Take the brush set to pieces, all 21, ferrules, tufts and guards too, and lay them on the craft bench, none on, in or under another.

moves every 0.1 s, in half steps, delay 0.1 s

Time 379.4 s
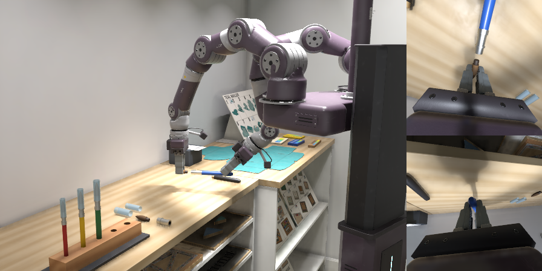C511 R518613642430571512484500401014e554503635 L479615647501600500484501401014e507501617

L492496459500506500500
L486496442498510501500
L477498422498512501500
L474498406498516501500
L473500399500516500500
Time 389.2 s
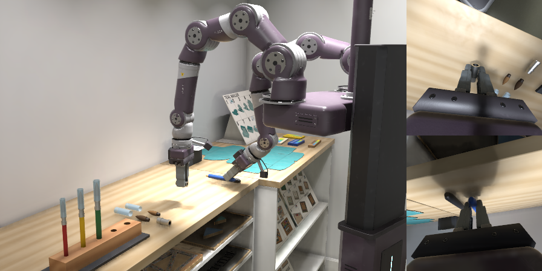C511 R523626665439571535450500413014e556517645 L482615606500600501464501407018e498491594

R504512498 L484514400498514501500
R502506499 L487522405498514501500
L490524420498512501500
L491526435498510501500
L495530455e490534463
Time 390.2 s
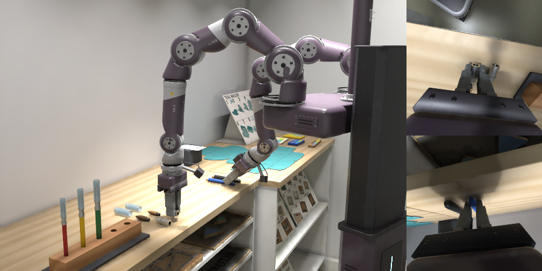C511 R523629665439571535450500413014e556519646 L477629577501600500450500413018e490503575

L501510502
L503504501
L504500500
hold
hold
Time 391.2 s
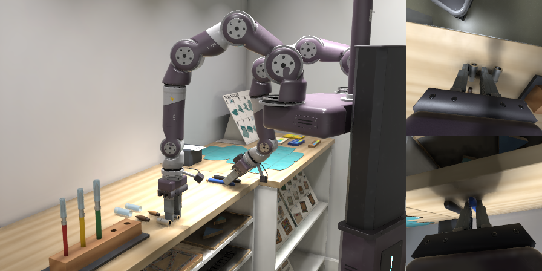C511 R523629665439571535450500413020e556519645 L477631577500600500450500413029e490505575

L503498501500500500500
R503498501 L503498501
hold
hold
hold
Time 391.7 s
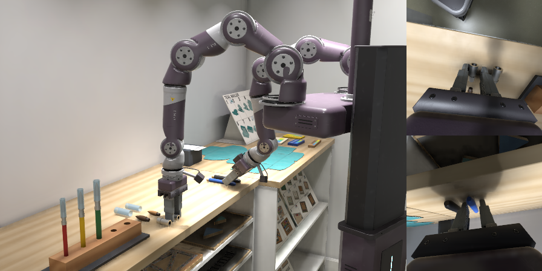C511 R523629665439571535450500413026e556519646 L477631577500600500450500413029e490505575

R503494501 L502496499
R503488501 L502492499
R503478501 L502486499
R504468498 L504482498
R501458497 L504476498
R501452497 L502470499499498503500
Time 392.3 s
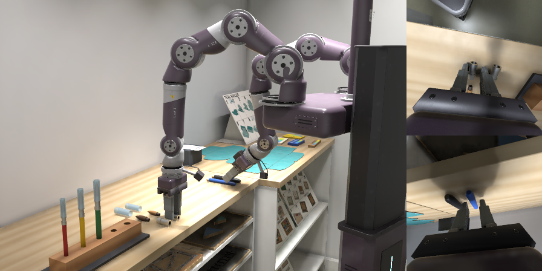C511 R523624665439571535450500413026e556513646 L477629577500600500450500413029e491502574

R503450494500496500500 L500464496501496506500
R505450488500494500512 L495458491501494511507e521464489
R506450486500494500500 L492456484503492514500e537466481
R508452480501492502500 L486456478503488519500
R508458471501488502500 L484456472503484523500
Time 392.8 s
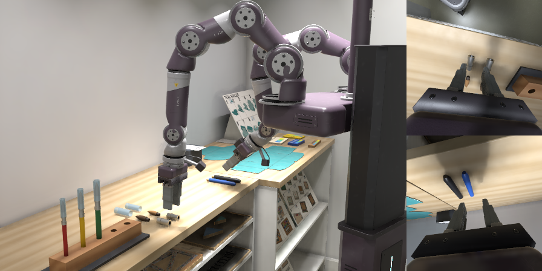C511 R524611663438571533453500411038e557500644 L475619575491600501455497411036e497492571

R508464467500486500500 L480456465505482527500
R508474464500484500500 L477456460504480529500
R508482464500484500500 L474454455503478532500
R507490465500486500500 L472452449503476532500
R508496464500486500500 L471452445503476532500
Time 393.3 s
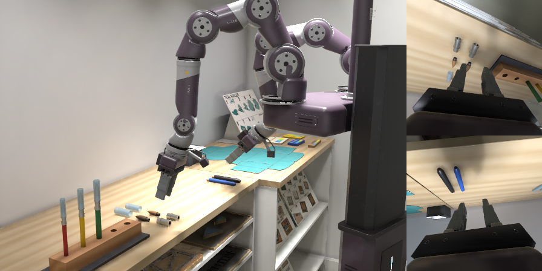C511 R526603654434571525465500406038e557494640 L469607564465594501474491404036e503484563

R508500464500486500500 L471456445501478533500
R509500466498484501500 L472458447500478534500
R509498466498484501500 L473462448499478532500
R509498470500486500500 L471464448499478532500
R508500476500490500500e501500493 L471472448500480534500e491514473
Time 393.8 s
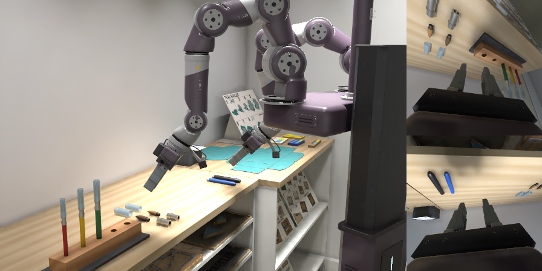C511 R527603644431571515478500402038e557494637 L461596550440580493497488401036e507482555

R506500481500492500500e494504492 L470478446500482534500e488512481
R504500487500494500500 L471486445500484534500e493534470
R504500491 L473490444500484534500
L476492445500486534500
L475492448500488534500
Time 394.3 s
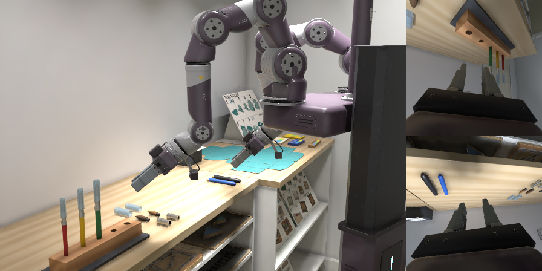C511 R528604640431571512484500401038e556495636 L452592536421558482516491402036e505490547

L480494452500490534500
L481492458497492533500
L484490465497496533500
L487490471497498533500
L487492475497498533500
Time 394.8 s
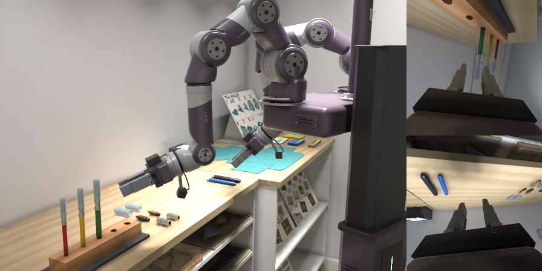C511 R528604640431571512484500401038e556495636 L446590524408532476524496403036e506504540

L485492481496498531500
L482492487497500529500
L480494492497502524500
L478494493497502520500
L476494492498500517500
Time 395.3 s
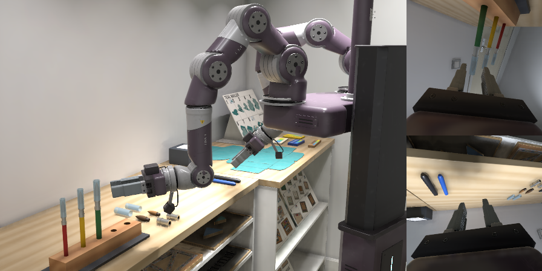C511 R528604640431571512483500401038e556495636 L441588520403507475525500403036e505517538

L474494493498500510500
L474496493498500505500
L478498496
L483498498
L490498498
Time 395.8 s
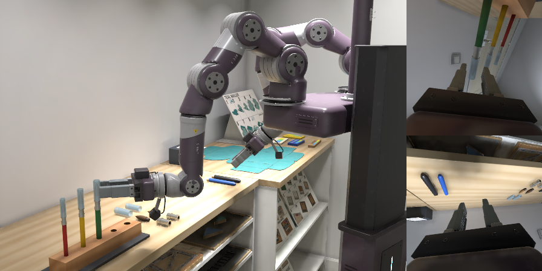C511 R528604640431571512483500401038e556495636 L434588518403500475525500403036e503521538

L495498498
hold
hold
hold
L503496501500502500495
hold
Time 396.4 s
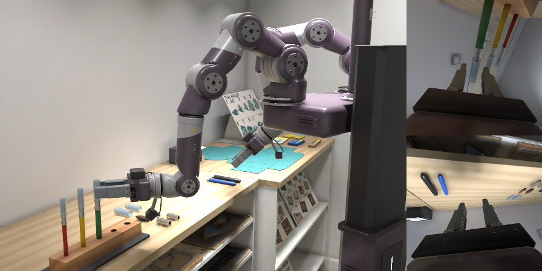C511 R528604640431571512483500401038e556495636 L432588518403500475525500403036e503521538

L504498498500500500495
L504498498
L503498501500500500495
hold
L503498501500500500495
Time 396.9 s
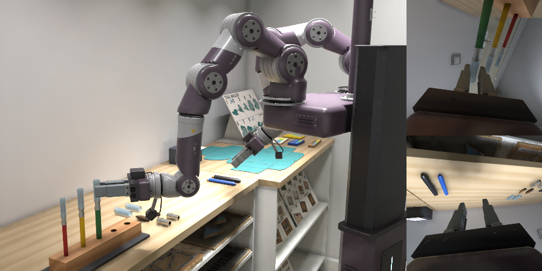C511 R528604640431571512483500401038e556495636 L432588518403500476524500403021e503521538

hold
L502496499501500502495
hold
L503498501500500500500
hold
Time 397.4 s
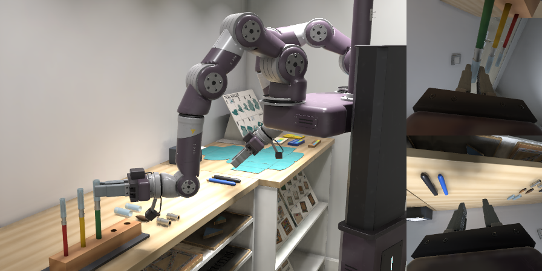C511 R528604640431571512483500401038e556495636 L432588518403500476524500403017e503521538

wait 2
L502494499
L503490501
L503484501
L503478501
L503472501
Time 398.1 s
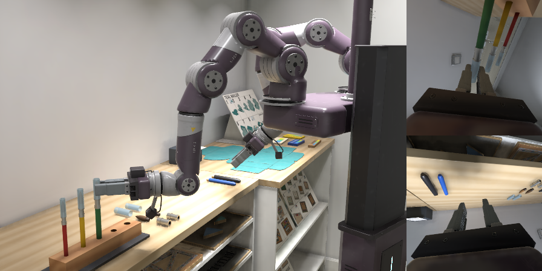C511 R528604640431571512483500401038e556495636 L432586518403500476524500403017e503518538

L503472501
L503472501
L502470499
L503470501
L504470503
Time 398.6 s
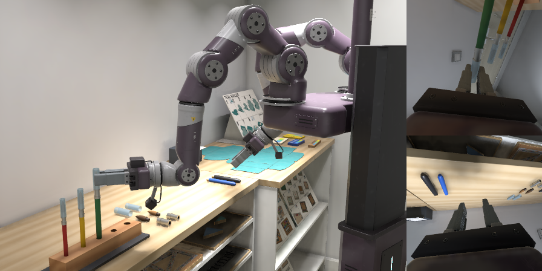C511 R528604640431571512483500401038e556495636 L432579518403500476524500403017e504511539

L506476511504502498500
L508480520506504495500
L513488534511506490500
L518496547512508485500
L523502562517510480500
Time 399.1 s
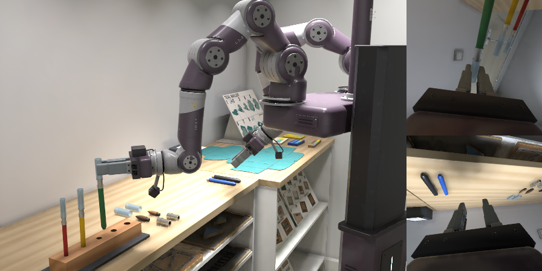C511 R528604640431571512483500401038e556495636 L434575523403508479522505402017e505502542

L527506574519512476500
L533508589520512474500
L537506598518514470500
L538506600517514468500
L538510600516514469500
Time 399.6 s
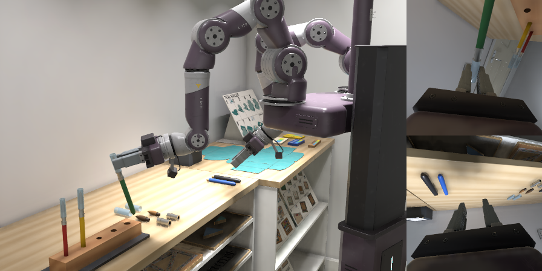C511 R528604641431571512483500401038e556495636 L442576545406533492514517402017e506488553

L540518599515514468500
L542524598512516467500
L544528599509516466500
L545532600508518467500
L545536600507518465500
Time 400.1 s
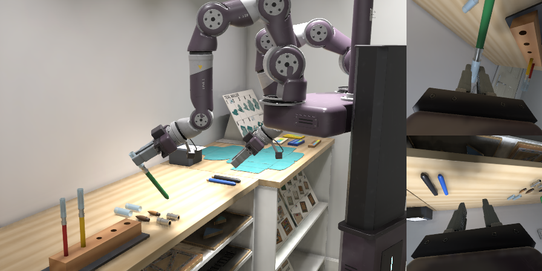C511 R528604640431571512483500401038e556495636 L452583571420559507508524403017e508479568

L545540600504518464500
L544540599502518465500
L544540599502520465500
L544542599500520464500
L544540599496520466500
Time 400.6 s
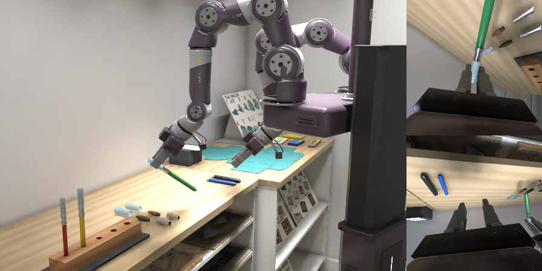C511 R528604641431571512483500401038e556495636 L463594597444580520501524403017e508479583

L547538595494518467500
L549536594491518466500
L546536593490518467500
L543538592486516469500
L544536590485514472500
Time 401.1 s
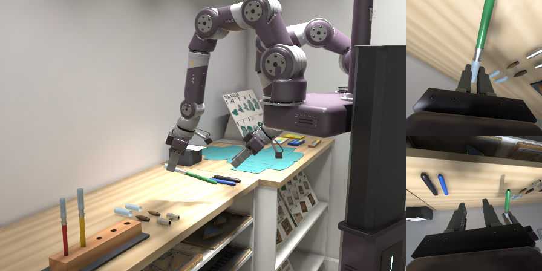C511 R528604641431571512483500401038e556495636 L475604622473595519492517402017e508485600

L543532588484512473500
L542528582482510478500
L538526568484508481500
L529522552487504484500
L525518539489504488500
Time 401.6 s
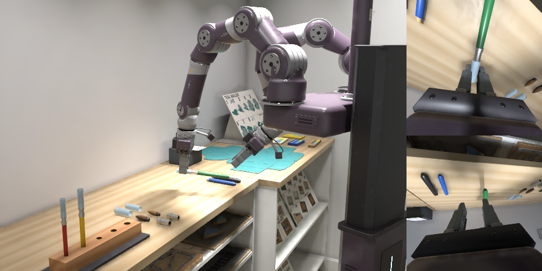C511 R528604641431571512483500401038e556495635 L484613642495600504485504401017e510496614

L516512526494502492500
L510506515495502496500
L505500506
L504498503500500500500
hold
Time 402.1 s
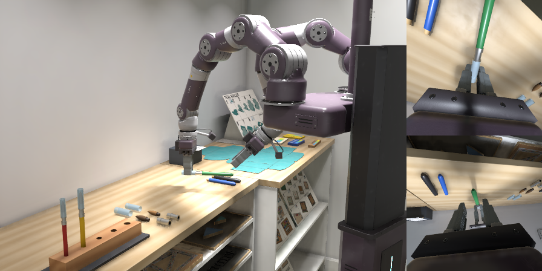C511 R528604641431571512483500401038e556495635 L487615647501600499484499401017e511499618

hold
R496504500
R489512501
R482520500
R475526499
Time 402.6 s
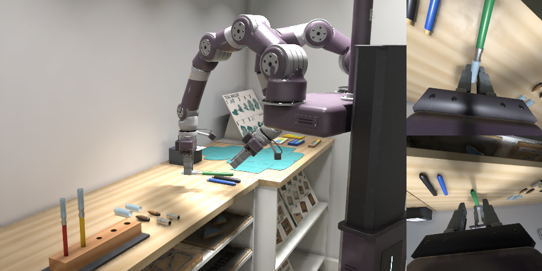C511 R526606641431571512483500401038e556497635 L487615647501600500484500401017e511500618

R471530501
R473530500
R480522501
R488512502
R496504500
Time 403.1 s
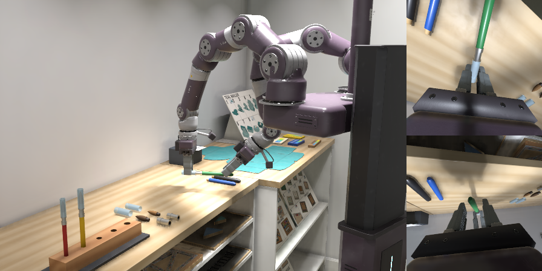C511 R519613641431571512483500401038e554503635 L487615647501600500484500401017e511499618

R500500500
hold
R503498501501498502462
hold
R504498498500500500500
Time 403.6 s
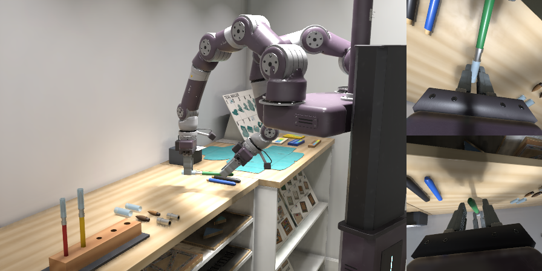C511 R518614641430571511484500401020e554504635 L487615647501600500484500401017e511500618

hold
hold
hold
L500498500
L498498501
L495498503
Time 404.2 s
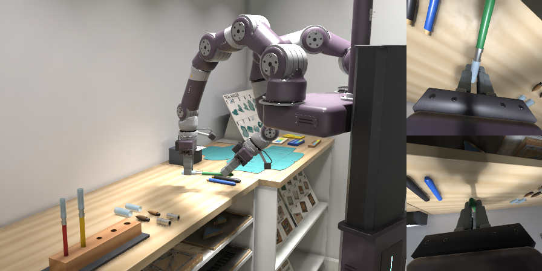C511 R518613641430571512484500401012e554504635 L487615647501600499484500401017e511500618

L492498502
L489498501501498502500
L489498501
L486498503
L484498504
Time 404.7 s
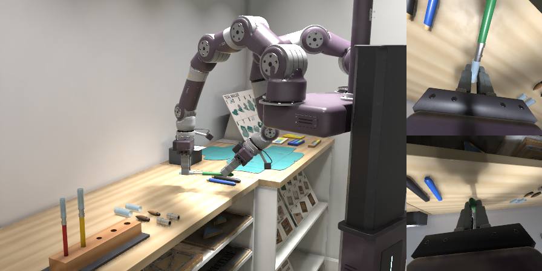C511 R519613641431571512484500401012e554504635 L484615647501600500485500401017e509501617

L479498504
L475498504
L471500504
L469500505
L472498503
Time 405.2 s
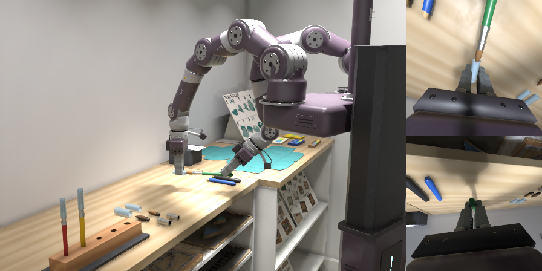C511 R519613641430571512484500401012e554504635 L477616649501600499485500401017e506505616

L479498502
L489496501
hold
hold
hold
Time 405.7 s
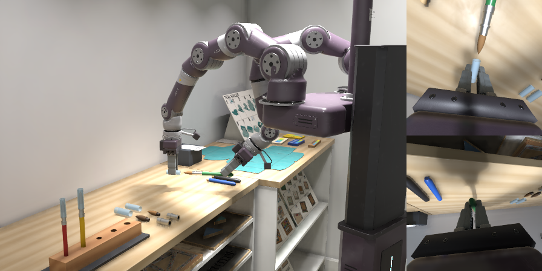C511 R519613641430571512484500401012e554504635 L472616649501600500485500401017e505506616

L497498490500504500500
L487498475500508500500
L475498452500512500500
L464500431500516500500
R502498499 L454502416500520500500
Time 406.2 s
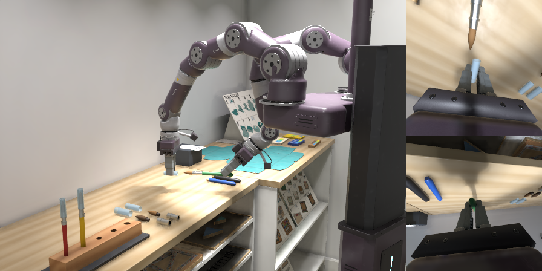C511 R519614641430571511484500401012e554504635 L468616642501600500478500403017e501505611

L448504408501522502500
L447512406498522501500
L450520409498522501500
L454524416499522503500
L459526425499520503500
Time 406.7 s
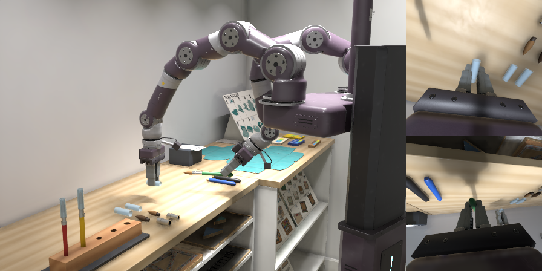C511 R518614641431571512484500401012e554504635 L454619618501600501459501409017e491507596

L471530443498514501500
L482532464498508501500
L493528486499504503500
L501524497
L503518501
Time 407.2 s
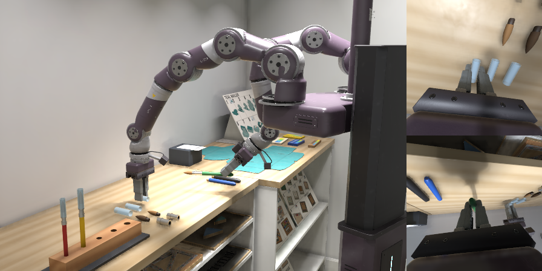C511 R518614641431571512484500401012e554504635 L448628608501600500450500413017e488516591

L503512501
L502508499
L502504499
hold
hold
